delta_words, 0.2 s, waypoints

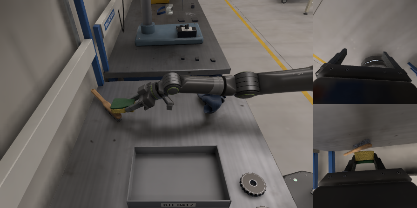R -141 565 670, -84 53 9, -11 0 -99, 49. L 596 862 -88, 0 100 0, -69 0 72, 110. Camera 1547, -3 65 76, 100 5 0

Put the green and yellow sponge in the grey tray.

R right 1 down 15 tipleft 1 close 10 L right 0 tipaway 0
